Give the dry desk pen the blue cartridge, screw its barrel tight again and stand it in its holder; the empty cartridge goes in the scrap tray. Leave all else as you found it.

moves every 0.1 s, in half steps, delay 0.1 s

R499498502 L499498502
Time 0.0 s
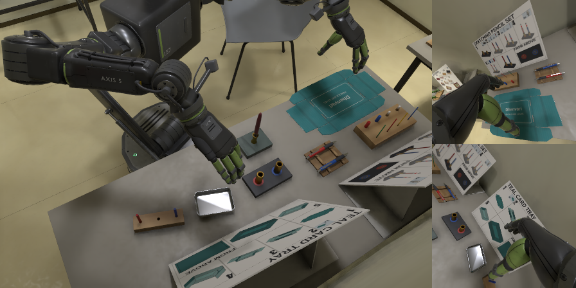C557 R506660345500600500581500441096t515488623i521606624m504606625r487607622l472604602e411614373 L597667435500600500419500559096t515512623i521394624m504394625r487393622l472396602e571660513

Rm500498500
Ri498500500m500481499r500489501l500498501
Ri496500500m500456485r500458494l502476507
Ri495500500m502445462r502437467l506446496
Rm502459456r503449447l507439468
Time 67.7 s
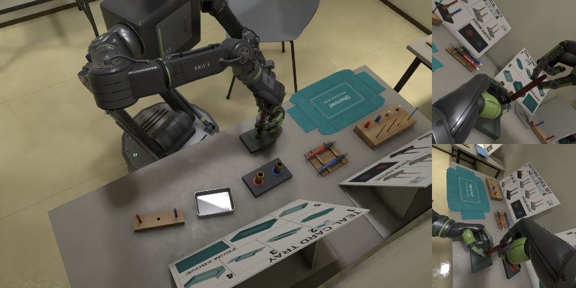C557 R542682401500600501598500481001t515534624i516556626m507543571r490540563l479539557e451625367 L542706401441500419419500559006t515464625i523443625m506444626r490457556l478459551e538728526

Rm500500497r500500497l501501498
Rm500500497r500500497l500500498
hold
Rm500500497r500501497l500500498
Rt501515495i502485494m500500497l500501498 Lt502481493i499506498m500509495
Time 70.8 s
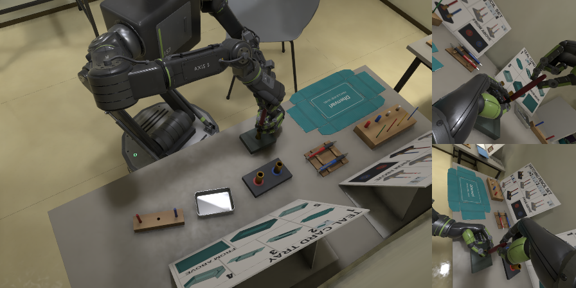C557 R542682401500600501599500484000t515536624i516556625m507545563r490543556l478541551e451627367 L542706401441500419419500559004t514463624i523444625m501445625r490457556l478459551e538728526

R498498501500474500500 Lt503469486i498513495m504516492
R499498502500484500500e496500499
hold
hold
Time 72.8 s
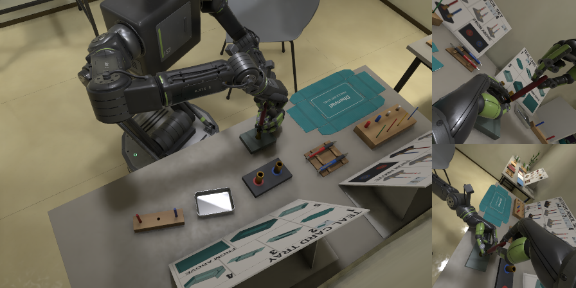C557 R542682401500600501592500539000t518536624i516556625m507546562r490543556l478542551e449632364 L542706401441500419419500559004t513464624i524445625m505444625r490457556l478459551e538729526

Rt497522491i505476489
Rt497525489i505473487
Rt498528487i506471484 Lm495513493
hold
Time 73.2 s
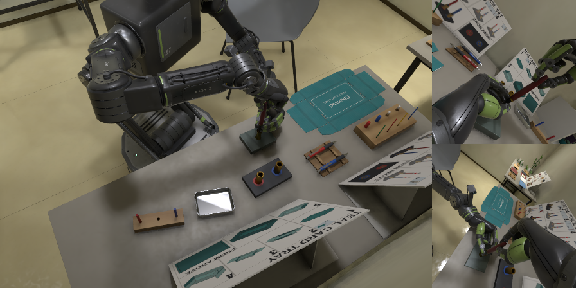C557 R542682401500600500591500541000t518535624i516556625m507546562r490543555l478542551e449632364 L542706401441500419419500559004t514464625i524445625m510445625r490457556l478459551e538729526

hold
Rt497528487 Lt504468485m500515492
Rt496526489i505473486
Rt495521492i504478490
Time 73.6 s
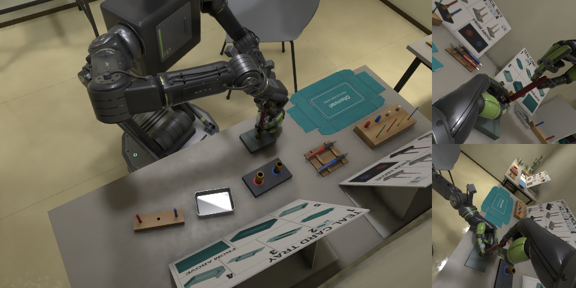C557 R542682401500600500591500541000t518535624i516555625m507546562r490543555l478542551e449632364 L542706401441500419419500559004t513464624i524445625m506444625r490457556l478459551e538729526

Rt495518493i503481491 Lt504468485m496513494
Rt497521491i504478489
Rt500524490i501476488
Rt507515493 Lt507468485m496515492
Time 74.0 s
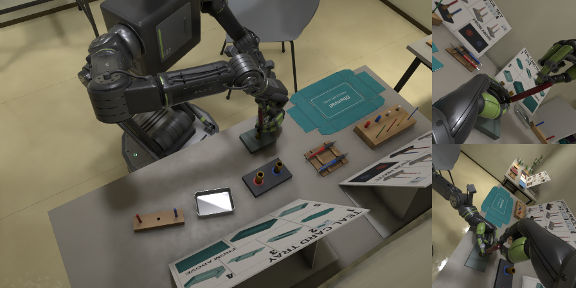C557 R542682401500600500591500541000t510546620i522544621m507546562r490543555l478542551e449632364 L542706401441500419419500559003t512463624i524446624m509444625r490457556l478459551e538729526

Ri502489493
Rt506490506i497518507m499498512r500497511l501497509
hold
R499498502t507491506 Lt510469485m501517491
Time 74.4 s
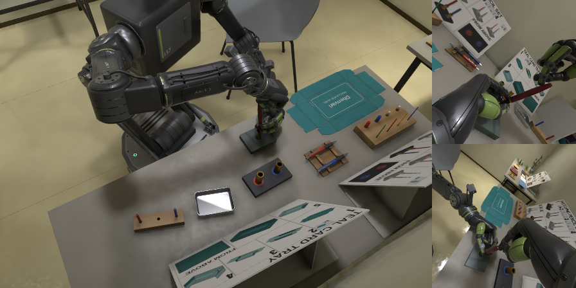C557 R542682401500600500591500541000t509550618i519541619m507544565r490542558l478541553e449632364 L542706401441500419419500559003t511463624i524446624m504444625r490457556l478459551e538729526

Rt507495504
Rt508499501i500502501m500500499r500500499l500500499
Rt508496501i499503501m500500499r500500499l500500499 Lt507476490i497510496m504513493
Rt507488503i498510503 Lt502491496i498507497m502500500
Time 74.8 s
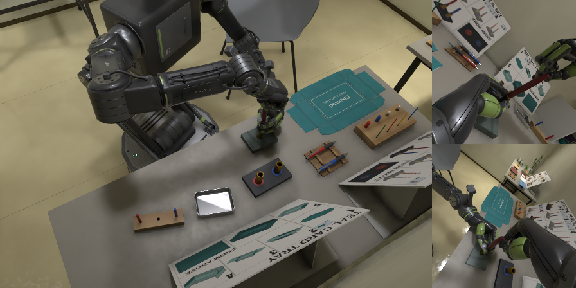C557 R541682401500600500591500541000t508550621i518547622m506544574r490540566l479539560e450632364 L542705401441500419419500559000t516450620i524446624m503455620r490457556l478459551e538729526

Rt506480504i497518504m500500501r500500501l500500501 Lt501497499i498506498m502496503
Rt505479504i497520504 Lt500502502i499504499m501494504l500499499
Rt506482504i497519504 Lt499501501m501495503
Rt503493501 Lt498506504i500504500m501495505r500503510l501503509
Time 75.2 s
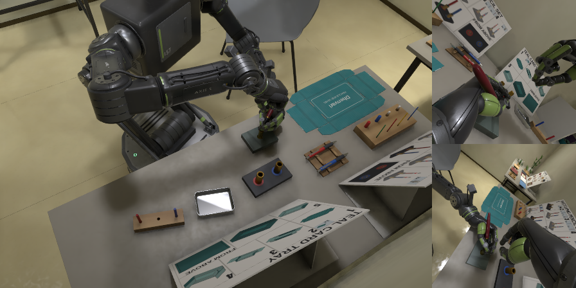C557 R542682401500600500591500541002t512534623i516560625m506544574r490540566l478539560e450632364 L542706401441500419419500559000t517451620i524444625m505455621r490457556l478458551e538729526

hold
Rt501499500 Li500506500r500502509
Lt499503501i499504499m500497502r500500503l500500502
Lt499498499i498506498m500499500r500500499l500499498
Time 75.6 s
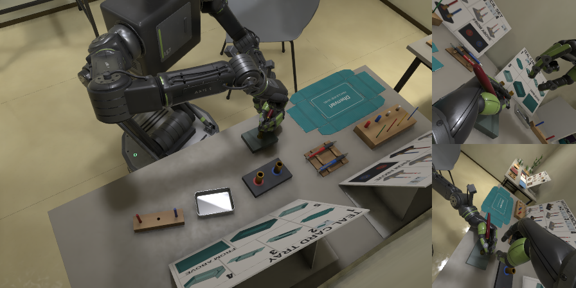C557 R542682401500600500591500541012t515527624i515566625m506544574r490540566l478539560e449632364 L542706401441500419419500559000t517452623i525445626m506454623r490460565l479461559e538729526

Lt499495498i498507497m500499500r500500497l500500497
Lt499492497i498509497m500501499l501500497
Lt500491496i498509496m500501499r500500497l501500497
Lt500492497r500500497
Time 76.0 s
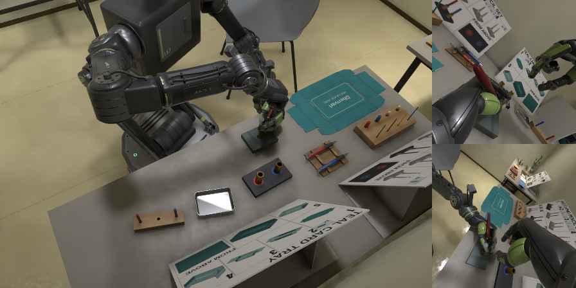C557 R542682401500600500591500541012t515527624i515566625m506544574r490540566l478539560e449632364 L542706401441500419419500559000t517451623i525446626m506455623r490460563l479461557e538729526

R498498499 Lt500493497i497508497r500500497l500500498
R494494491498504501500 Lr500500497l500500498
R490490484496506501500 Lr500499497l500500498
R487488476496508501500 Ll500499498
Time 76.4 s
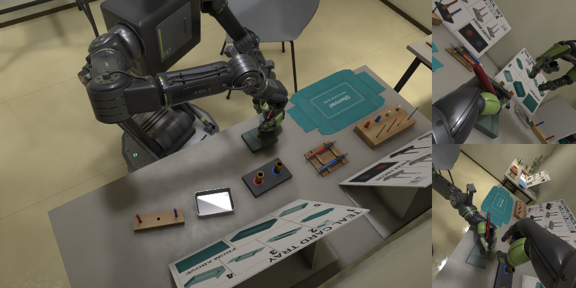C557 R541682400500600500592500540012t515527624i515566625m506544574r490540566l478539560e449631364 L542706401441500419419500559000t517451622i525445626m506455622r490460560l479461554e538729526

R483486467494512502500e476482502 Lm500501500r500499498
R476482459494514500500 Lr500499498l500499499
R471478456494516500500e462476504 Ll500499499
R467476449492520500500 Lr499499499l500499499
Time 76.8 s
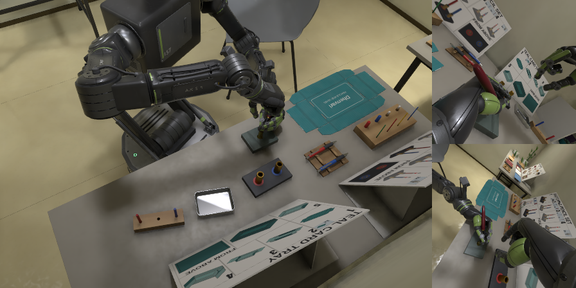C557 R538679392499600496595502532012t515527624i515566625m506544574r490540566l478539560e443628364 L542706401441500419419500559000t517451622i524445626m506455623r490459557l479460552e538729526

R462470444492524500500e453472509 Lt500494498r499499499l500499499
R457468439494526500500 Lr500498499
R450466437494526500500e441478510
R443466435495530497500 Lt499495498i498508497m500499500r500499500
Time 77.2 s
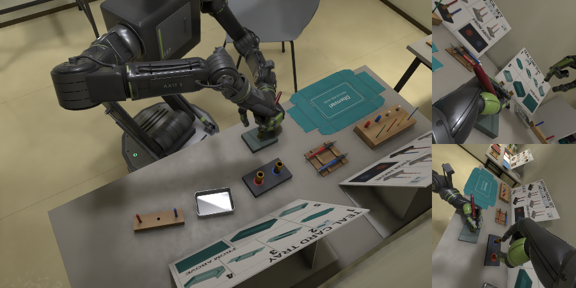C557 R529673380498600491599503515012t515527624i515566625m506544574r490540566l478539560e432623365 L542706401441500419419500559000t517451623i524445626m506455623r490458556l478458551e538729526

R439464436497532497500e431484512 Lr500500501l500500501
R434466439499532496500e430486517 Lm501500500
R430468442501532496500e428494515 Lt500494497m500501500
R427472445502534493500e425504514
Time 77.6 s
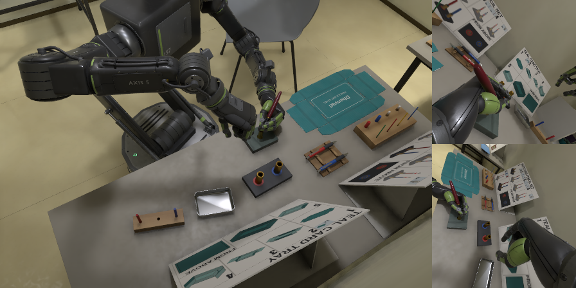C557 R516666365499599490600500491012t515527624i515566625m506544574r490540566l478539560e417620368 L542706401441500419419500559000t517451623i525445626m506454623r490457557l478458551e538729526

R425476452506534492500e426510516 Lt499495498m499500500
R426482458510534491500e428518515 Lt499494498
R429488465511532489500e431526514 Lt500493497m500501499
R434494472511530489500e435534511 Lt500493497i497508497r500500499l500500499
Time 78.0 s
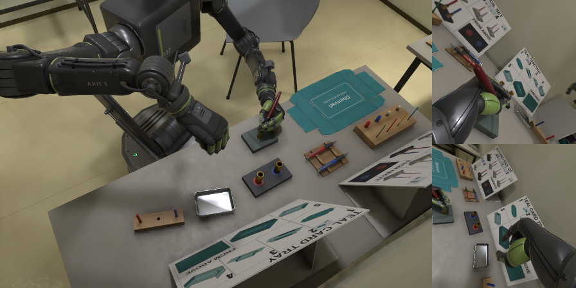C557 R500661354504600495594495466012t515527624i515566625m506544574r490540566l478539560e400623371 L542706401441500419419500559000t516451623i525446626m505455623r490457557l478458552e538729526

R440500479515526488500e442540509 Lt500494497
R449504487517524487500 Lt500493497
R459510494520522488500e457550503 Lt500493497i498509497
R469514502520518488500e466548503
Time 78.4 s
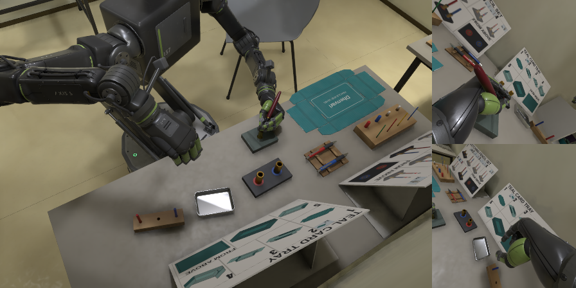C557 R487661349514599505584491446012t515527624i515566625m506544574r490540566l478539560e386633373 L542706401441500419419500559000t516451622i524445626m505455622r490457556l478458551e538729526

R480516510520514488500e473552499
R489516513520512488500
R499516519520508488500
R507516525520506488500
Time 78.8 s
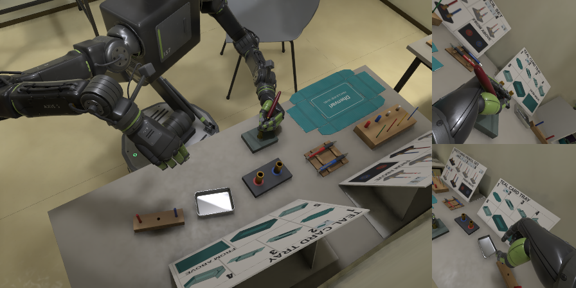C557 R482665350525595518576492435012t515527624i515566625m506544574r490540566l478539560e380645373 L542706401441500419419500559000t516451622i524446626m505455622r490457556l478458551e538729526

R514514529518504491500e503546487
R522510534516500491500e514550482
R526508536514498492500e518544481
R525506539515496494500
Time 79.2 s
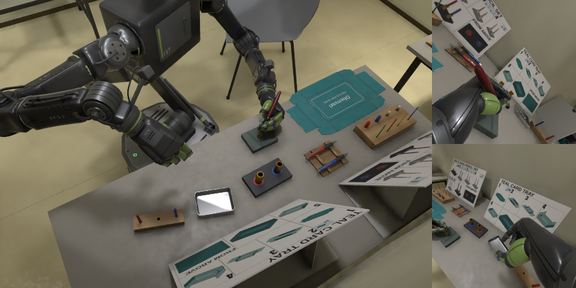C557 R485668357534589530573495432012t515527624i515566625m506544574r490540566l478539560e381656370 L542705401441500419419500559000t516451622i524446626m505455622r490457556l478458551e538729526

R527498540511494495500e524528481
R529500540509494495500e526522483
R529498540507494496500e527516484 Le500500500
R527498538506494498500
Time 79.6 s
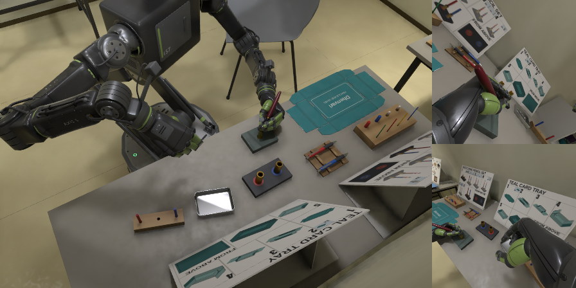C557 R491669366536584539576498435012t515527624i515566625m506544574r490540566l478539560e386663366 L542705401441500419419500559000t516451622i524446626m505455622r490457556l478458551e538727526

R526490543506494498500e531510483
R523492537504494499500 Le500500500
R519496530502494499500e520500490
R516494527 Le499506498
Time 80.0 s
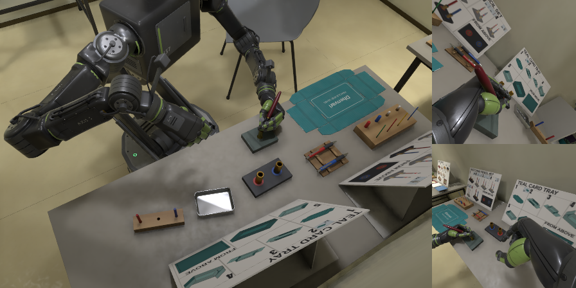C557 R496668374536582544578499438012t515527624i515566625m506544574r490540566l478539560e393666362 L542705401441500419419500559000t516451622i524446626m505455622r490457556l478458551e538728526

R513492524500496500500e511492495
R510498520 Le498510499
R506494515499498498500e501488498
R505498511
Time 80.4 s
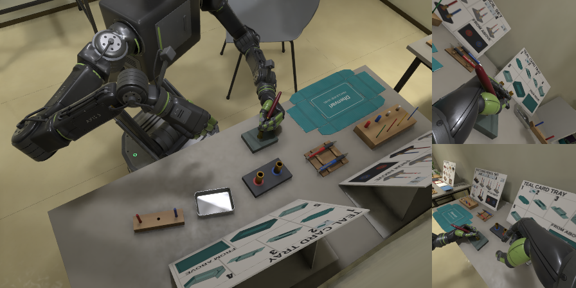C557 R499667378534582546580500440012t515527624i515566625m506544574r490540566l478539560e398667360 L542705401441500419419501559000t516451622i524446626m505455622r490457556l478458551e538727526

R502492506
hold
hold
hold
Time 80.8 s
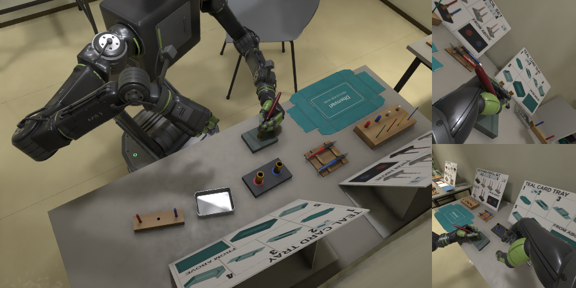C557 R500667380534582546581500441012t515527624i515566625m506544574r490540566l478539560e397665360 L542706401441500419419500559000t516451622i524446626m505455622r490457556l478458551e538728526

hold
hold
R501498504
hold
R503498503
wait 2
R509498510499500502500t500499500i500501500
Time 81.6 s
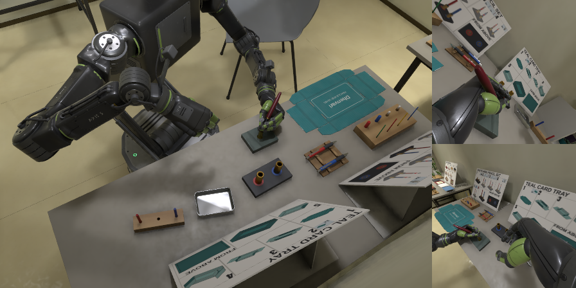C557 R500667380534582546581500441012t515527624i515566625m506544574r490540566l478539560e398666360 L542706401441500419419500559000t516451622i524446626m505455622r490457556l478458551e538728526

R520500520495498503500
R532502525493498504500
R536504527493498506500
R541506530491498506500e568500484
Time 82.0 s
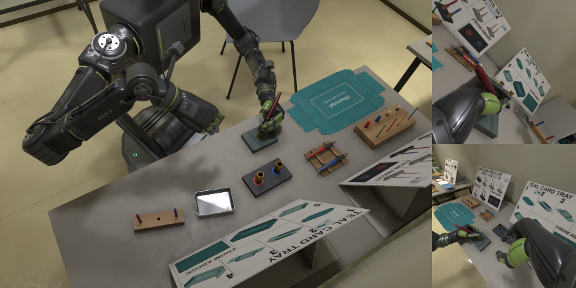C557 R504668383532584544581500442013t515527624i515566625m506544574r490540566l478539560e405667357 L542706401441500419419500559000t516451622i524446626m505455622r490457556l478458551e538728526

R546508533489498507500
R551508536489498507500
R555506541489498507500
R556506545488498508500
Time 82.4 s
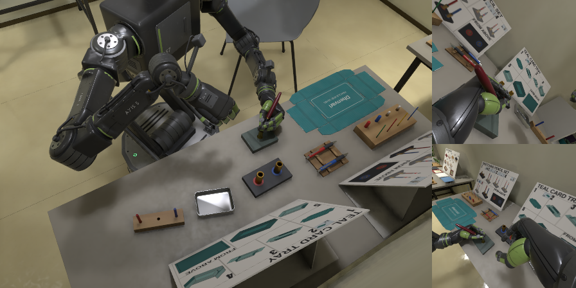C557 R514670389526588538582500443013t515526624i515567625m506544574r490540566l478539560e422667354 L542706401441500419419500559000t516451622i524446626m505455622r490457556l478458551e538728526

R556508547488498508500
R559512548488498508500
R559512548488498508500
R558512546488496508500
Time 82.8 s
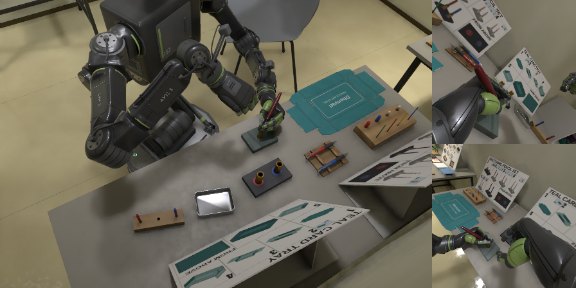C557 R526673399520593531583500444013t515526624i515567625m506544574r490540566l478539560e443665356 L542706401441500419419500559000t516451622i524446626m505455622r490457556l478458551e538728526

R560510546488496508500e580478528
R556510547488498508500
R552508546487498506500
R551512544487498506500
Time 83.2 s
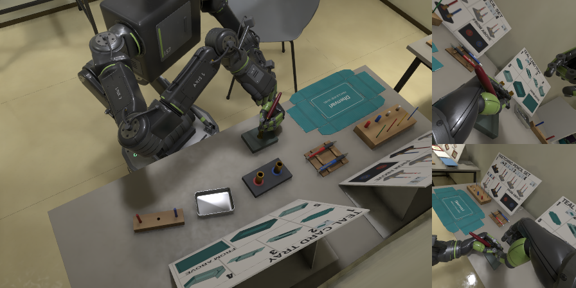C557 R539676409513597522584501446013t515526624i515567625m506544574r490540566l478539560e462661362 L542706401441500419419500559000t516451622i524446626m505455622r490457556l478458551e538728526

R550514540489498507500
R541520537
R529524531
R519530526499500498500
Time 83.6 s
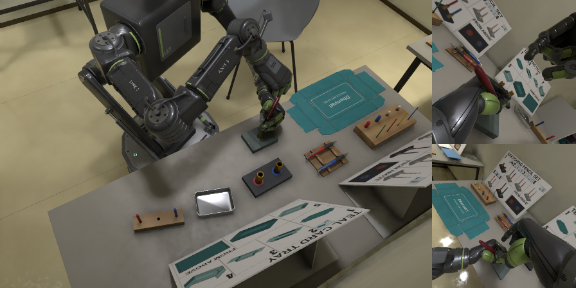C557 R550680417508598515585501448013t515526624i515567625m506544574r490540566l478539560e475659370 L542706401441500419419500559000t516451622i524446626m505455622r490457556l478458551e538728526

R515532519
R512532515
R507526511
R503514505
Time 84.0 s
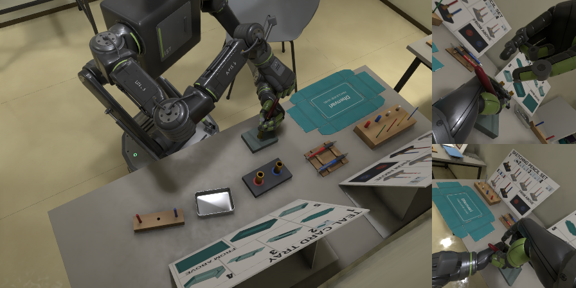C557 R554687422509598515585501448013t515526624i515567625m506544574r490540566l478539560e479663373 L542706401441500419419500559000t516451622i524446626m505455622r490457556l478458551e538728526

hold
hold
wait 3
R496498499
hold
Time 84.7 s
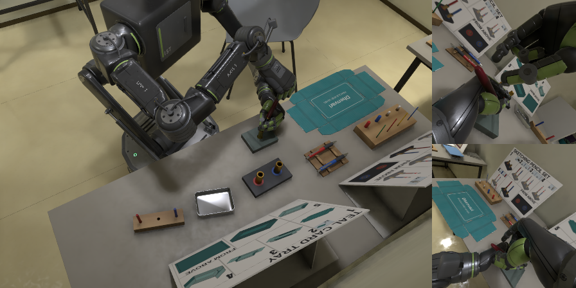C557 R555689422509598515585500448013t515526624i515567625m506544574r490540566l478539560e480664374 L542706401441500419419500559000t516451622i524446626m505455622r490457556l478458551e538728526

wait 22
Rt500503500i500498500
R498500501t500504499i500496499m500500499r500500499l500500499
R496504501t500502500i500498500m501500500r501500500l501500500
R498508501t500503499i500496499m500500499r500500499
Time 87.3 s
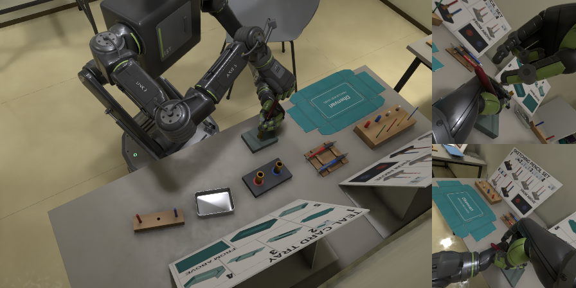C557 R555689422509598515585500448009t515529624i516564625m506544574r490540566l478539559e479664373 L542706401441500419419500559000t516451622i524446626m505455622r490457556l478458551e538728526

R500510500t500500501i500500501m500500501r500500501
R500510500t500503499i500497499m499500500r499500500
R498508501t500499501i500502501m500500501
R498508501
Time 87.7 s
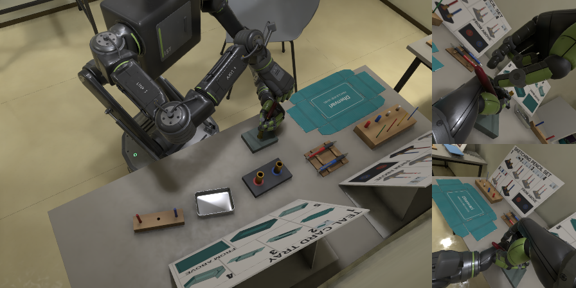C557 R555692422509598515585500448007t515531624i516562625m506543574r490540566l479539560e479665373 L542706401441500419419500559000t516451622i524446626m505455622r490457556l478458551e538728526

R499510502
R499510502i499500500r501500500
R499510502e499500498
R500508500 Le499506498
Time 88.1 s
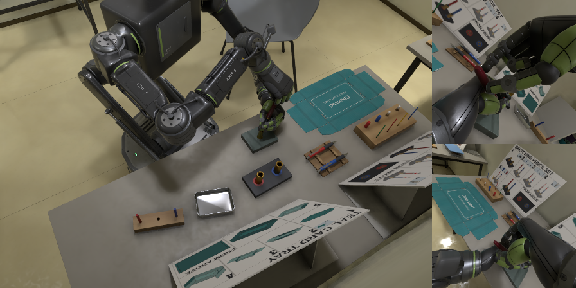C557 R555694423509598515585500448010t515529625i515564626m506543574r490540566l479539560e479667373 L542706401441500419419500559000t516451622i524446626m505455622r490457556l478458551e538728526

R498506501
hold
hold
hold
